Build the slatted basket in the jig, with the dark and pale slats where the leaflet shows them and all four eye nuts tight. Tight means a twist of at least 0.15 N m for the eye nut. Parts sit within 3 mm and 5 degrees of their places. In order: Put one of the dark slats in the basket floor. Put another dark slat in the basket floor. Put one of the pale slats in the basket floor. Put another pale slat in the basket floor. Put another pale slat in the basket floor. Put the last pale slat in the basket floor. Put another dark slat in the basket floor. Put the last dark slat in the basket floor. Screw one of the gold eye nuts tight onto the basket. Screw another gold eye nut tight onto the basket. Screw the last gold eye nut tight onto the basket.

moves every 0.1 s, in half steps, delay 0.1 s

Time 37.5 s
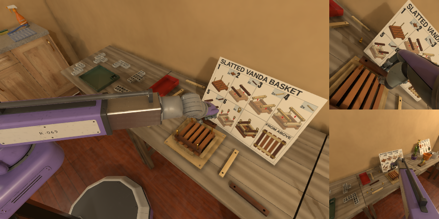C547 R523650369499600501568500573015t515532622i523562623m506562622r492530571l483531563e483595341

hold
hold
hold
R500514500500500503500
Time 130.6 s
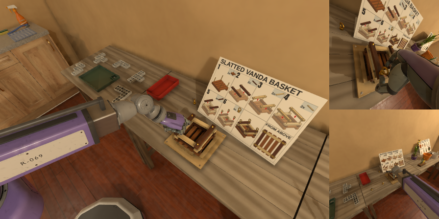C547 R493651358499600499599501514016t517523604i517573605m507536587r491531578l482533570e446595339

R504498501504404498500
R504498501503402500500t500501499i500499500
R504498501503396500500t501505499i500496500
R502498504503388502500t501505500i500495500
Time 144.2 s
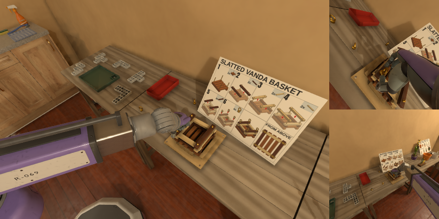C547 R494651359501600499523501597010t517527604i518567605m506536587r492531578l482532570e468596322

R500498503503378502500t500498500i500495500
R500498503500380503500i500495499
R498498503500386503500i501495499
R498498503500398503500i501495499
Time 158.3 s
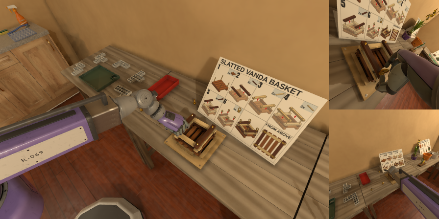C547 R493651358500600500597500477011t517526604i518569606m506536587r492531578l482533569e446596346

R499482502500498500500
R497488518500490500500
R494496540500482500500
R484500563500470500500
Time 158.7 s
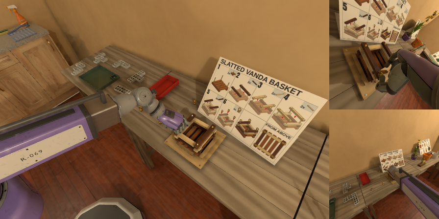C547 R492649361500600500598500482011t517526604i518569606m506536587r492531578l482532570e445594348

R477502577500460500500t500501500
R467500587502452501500
R458498588502448501500
R446498575503450500500
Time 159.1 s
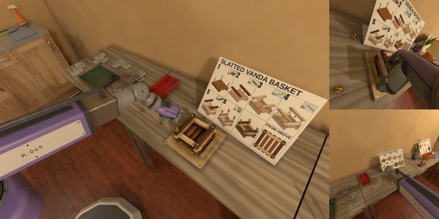C547 R488650375500600499600500507011t517527604i518569606m506536587r492531578l482532570e443594353

R438502562503452500500
R432512557502450501500i500499500
R424522564502444501500
R422528564502440501500
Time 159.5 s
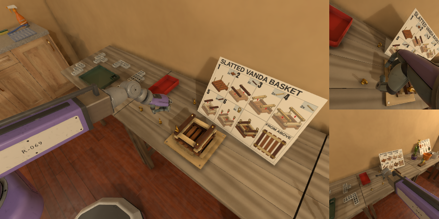C547 R475651390500600499590500543010t517527604i518569606m506536587r492531578l482532570e435595357

R423530563502442501500
R424528564503442502500
R426526565503442502500
R432522557502448501500
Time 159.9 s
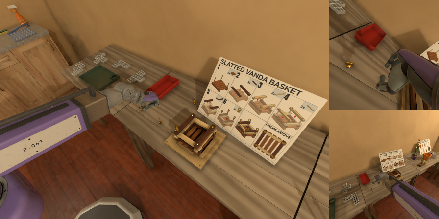C547 R459657404501600499564500577010t517527604i518568606m506536587r492531578l482532570e428600362

R439518547502456501500
R452512532502468501500
R469506519500478503500
R481502509500488503500
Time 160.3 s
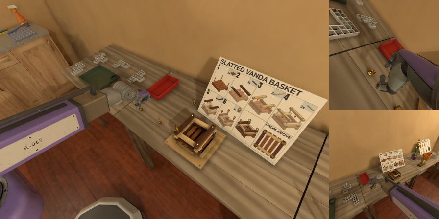C547 R446661415501600499537500593010t517527604i518568606m506536587r492531578l482532570e425604368

R490500503
R496498499502498501500
hold
hold
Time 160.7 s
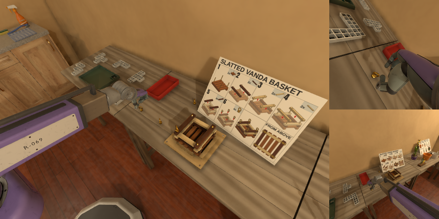C547 R443661416500600500531500595010t517527604i518568606m506536587r492531578l482532570e424604369

R498516499500502500500
R497534500
R497538500502502501500
R500534497t500501500i500498500
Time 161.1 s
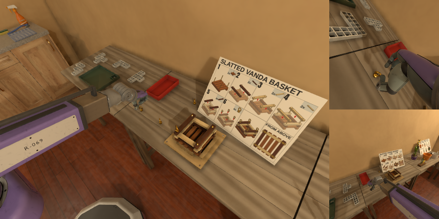C547 R443666416500600500532500595010t517527604i518568606m506536587r492531578l482532570e424609369

R500532497t500505500i501495499
R498530499i501495499
R498520499i501495499
Rt500502500i500496499
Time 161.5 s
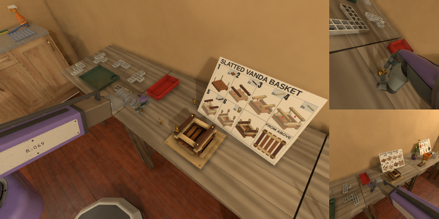C547 R442673416500600500533500595003t518531604i519563605m506536587r492531578l482532570e424614369

hold
Rt500502500
R500498497t500503500i500498500
R500500497t500503500i501496499
R501502498t500504500i501495499
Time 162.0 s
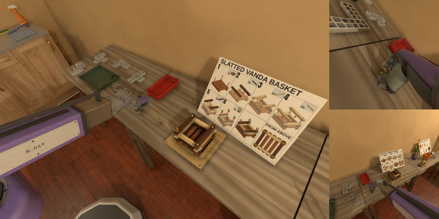C547 R442673416500600500533500595000t517534604i519560604m506536587r492531578l482532570e424614369

Ri501495499
Rt500503500i500496499
Rt500503499i500497499
Rt500503499
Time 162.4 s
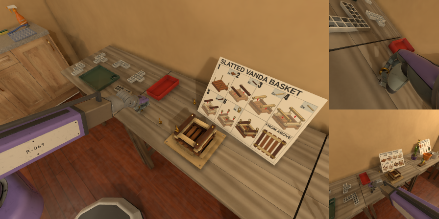C547 R443674416500600500533500595000t517538605i520554603m506536587r492531578l482532570e424615369

Rt500503500
Rt500499500
R501492498t501501498i501497498m500499498r500499497l501500499
R501482498m500498496r500499496l501499496
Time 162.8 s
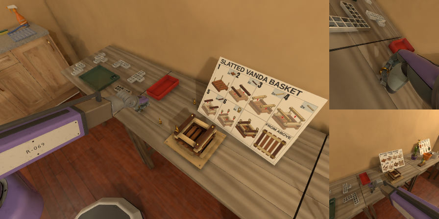C547 R443674416500600500533500595000t517540604i520553603m506536587r492531578l482532570e424614369

R500466497t500502498i500497498m500498496r500499496
R498454499t500502499i500498499m500498496r500499496l501499496
R498456499m500498496r500499496l501499496
R501464498t500502499m500499496r500499496
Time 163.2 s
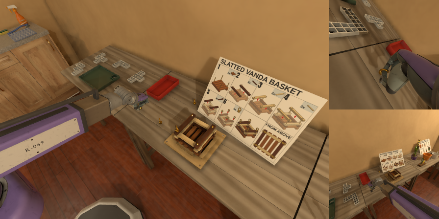C547 R442668416500600500533500595000t518541603i520551601m506534582r492530574l483531566e424610369

R501478498m500499496r500499496l501500497
Rt500503499r500499496
Rm500500497r500500496l501501498
hold
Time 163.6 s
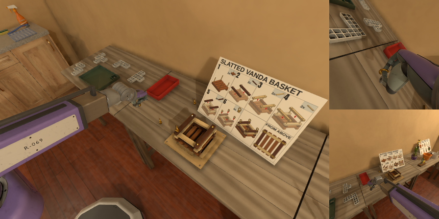C547 R443663416500600500533500595000t517541603i520551601m506533578r492529570l483531562e424605369

R502498497m500500497r500500497
R521492488500492500500r499500497
R546486477500484500500t501503498m500500498
R571478463500476500500i501498499r499500497l501500500
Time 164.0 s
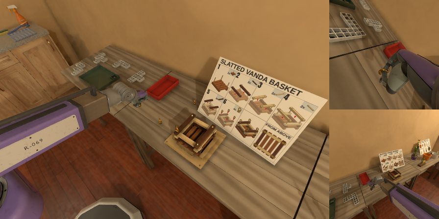C547 R444662415500600500531500595000t517541604i520551602m507533575r492529568l483531560e426605368

R588474453500470500500m500500499r500500497
R595474447500468500500
R594476445500468500500i500498499
R593478446500468500500m500500499
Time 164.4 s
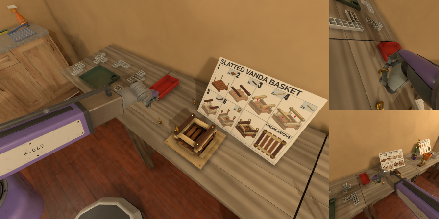C547 R464657405500600500508500600000t517541603i521551601m507533573r492529567l483531559e451601359

R591478450500468500500
R589474448500468500500
R590468447500468500500
R590470447498466499500
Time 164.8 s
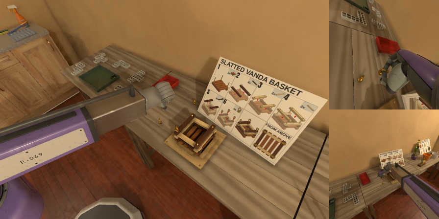C547 R484652394500600501483499599000t517541603i521551602m507533573r492529567l483531559e475597352

R589478448498466499500
R590480451499468502500
R586478453499470502500
R569480463498476499500
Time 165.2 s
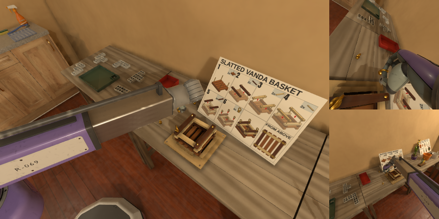C547 R501648385500600501462499593000t517541603i521551602m507533573r492529567l483531559e493594348

R547484472498482499500
R526488484500490500500
R511494491500496500500
R504496495
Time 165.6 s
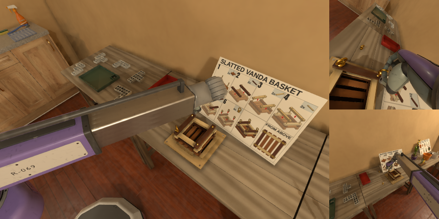C547 R512644379500600501450499586000t517541603i521551602m507533573r492529567l483531559e507591346

hold
R498498499
hold
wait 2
R500512503498498499500
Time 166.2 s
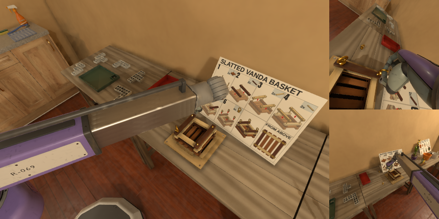C547 R513644378500600501449499586000t517541603i521551602m507533573r492529567l483531559e507591346

R503524507
R501524506
R500516500
R498512499
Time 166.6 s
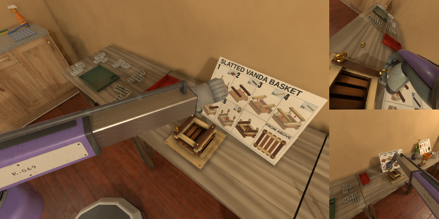C547 R513648380500600500448500586000t517541603i521551602m507533573r492529567l483531559e508595347

R498508499
R497504500t501503499
Rt501502499i500499499m500500501l500500501
Ri500497498r499500499
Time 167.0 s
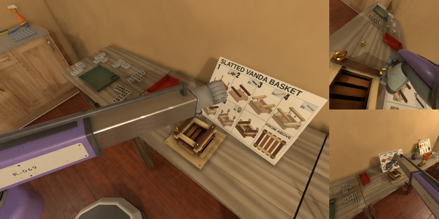C547 R513651380500600500449500586000t517542603i521551602m507533573r492529567l483531559e508596347

Rt501503499i500498498
R500500497500504500500t501505498i500496497l501500501
R500500497500532500500m500500502r500500501l501500502
R500498497500564500500t501506497i501495497m500501503l501500503
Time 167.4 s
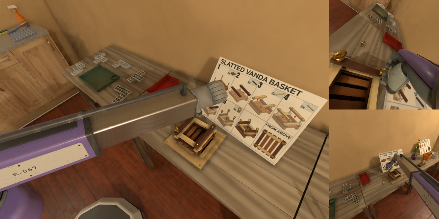C547 R513651380500600500457500590000t517541603i520551601m507533574r492529567l483531560e506596346

R498498496501590498500t502506497m500501503r500501501
R499498494501602498500t502507497i501494497
R499500494501604498500t502507496i501494496l501500502
R497500493501608498500t503508496i501493496
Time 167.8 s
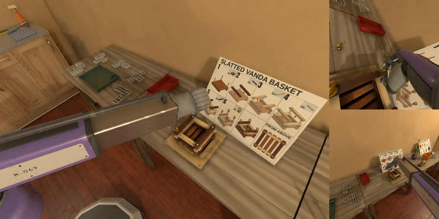C547 R513651379499600499516501599000t516542602i521551601m507534576r492530569l483531562e493596341

R496498495501604498500i501493495
R495498496501602498500t503509495l501500500
R497498498500602497500i502492494m500500499r500500498
R497498498500602497500t503510494
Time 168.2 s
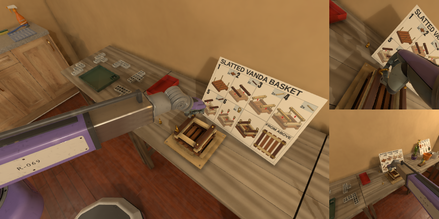C547 R512651378499600500585501552000t516542602i520551601m507534576r492530569l483531562e471596347

R497498498498602499500i502491493m500499499r500500497l501501500
R497498500498604499500t503511493m500499499l501501499
R497498500497608498500i502490492m500499498
R497498500497608498500t504512493r499500497
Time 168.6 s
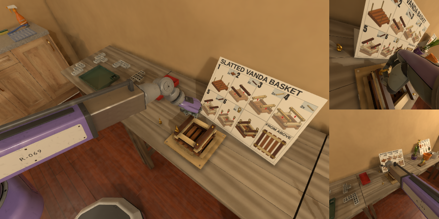C547 R512651378499600501598501479000t516543602i520551601m507533575r492530568l483531560e465596364

R496498502498608499500t504512492i503489491l501500500
R496498502497608500500t504513492m500500499l501500499
R498498503497598500500t503510494i502491493l501500500
R498498503497584500500t503508496i502491494
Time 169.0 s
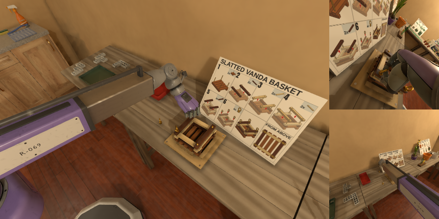C547 R511651378500600501563501422000t515543602i520551601m507533574r492530566l483531559e471596378

R497498500499526502500t503503498i501496496m500501502r500500501l500500502
R500498500499456502500t502493501i499508501m500502507r500500503l501500505
R500498497499410502500t500484503i497519504m500501506r500501509l500501509
R500498497500388500500t500481503i497520504m499503511r499501506l500501505
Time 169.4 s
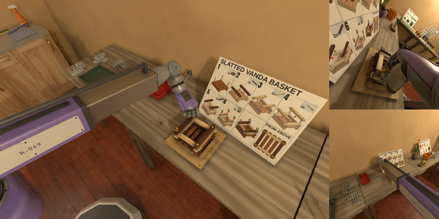C547 R511651379499600500569501428000t516538602i519559603m507534579r492530571l483531563e472596379

R502498497500380500500t500483502i498514502r499502505l500500503
R502496497501380498500t500492500m500501505r500501503l500501502
R502494497501384498500t501498500m500501502
R502494497502392497500r500500502l500501504
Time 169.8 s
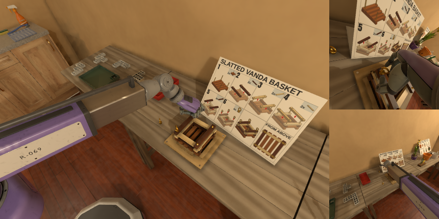C547 R512651378499600499600501506017t516522604i517572605m506536586r492531577l482532567e465596358

R504496498504396498500
R506498499503398500500l500500502
R506498499503398500500t500502499i500498500l500500501
R504498501503390500500t500505499i500495500
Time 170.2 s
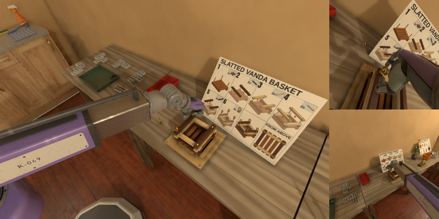C547 R512651378500600498576501565016t517523604i517573605m506536587r491532578l482532570e471595347

R503498502503384502500
R502496504503380502500i500495500
R500496503503378502500t501502501i501495500
R498498503503380502500t501502500i501495499
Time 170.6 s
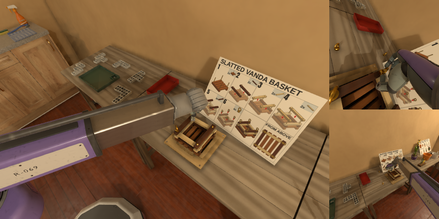C547 R513651379501600499490501600008t517528604i518566605m506536587r491532578l482532570e496596342

R499498502502382504500t501502500i501495499
R499498502500390503500t500503500i501495499
R498498503500410503500t499503500i500495499
R496498502500448503500t499503500
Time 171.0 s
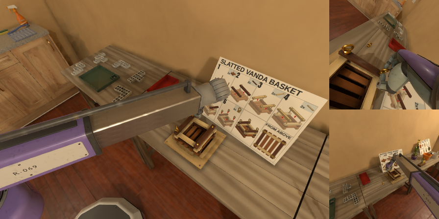C547 R513651380501600501423500564001t518531604i519560604m506536586r491532578l482532570e513597353

Rt500504500
Rt500504500i500499500
Rt500504500
Rt500501500
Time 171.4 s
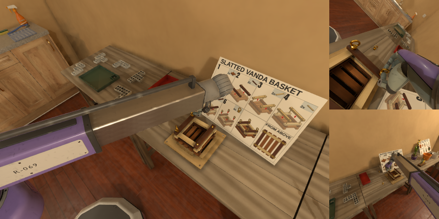C547 R512651380500600501418499558000t517536604i519558604m506536586r491532578l482532570e515597355

R501498498500508500500t501503497i501495497m500499499r500499498l501500499
R502498497500540500500t501507495i502491495m500498496r500499496l501499497
R501498496498576499500t501510494i502490494l502499496
R499496494500600500500t500499502i499503502m500501502r500500501l500501502
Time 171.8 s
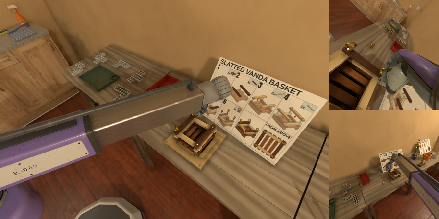C547 R513651380500600500438500578000t518541600i521552600m506535583r491531576l483531567e511597350

R499496494501614498500l500501502
R499496494501620498500
R498498496501620498500t501497503i499505503l500500502
R498500496501620498500
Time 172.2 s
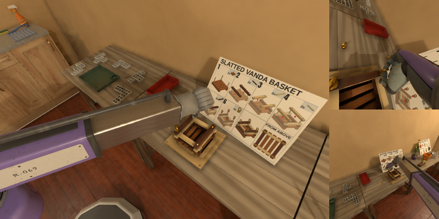C547 R513650379499600499518501598000t517539603i519555602m506536587r491531578l482532569e490596340

R498500496500618497500t501497503i499505503
R498500496500610497500
R500500497500604497500i499505503l500501501
R500500497500602497500
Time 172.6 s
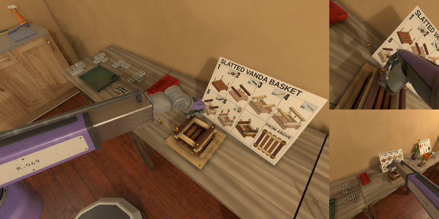C547 R512650378499600500579501561000t518537605i519556603m506536587r491531578l482532570e474595344

R498500499500602497500t500501499i498505503
R498500499498606499500i498506503
R501500498498614499500t500502499
R501500498498618499500t500502499
